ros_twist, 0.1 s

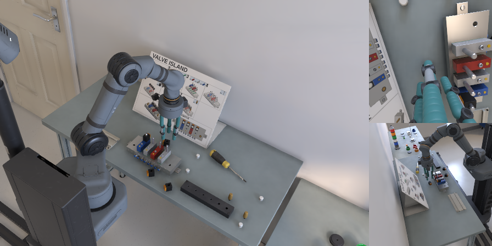R 503 -11 938, 0 0 -100, -83 -56 0, 38. Base. Camera -434 -607 2087, 63 35 -69, 55 -83 7

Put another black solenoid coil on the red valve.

twist: {linear: {x: 0.002, y: -0.001, z: -0.057}, angular: {x: 0.05, y: 0.06, z: 0.36}}
gripper: {position: 0.038}
cmd_vel: {linear: {x: 0.000, y: 0.000}, angular: {z: 0.00}}
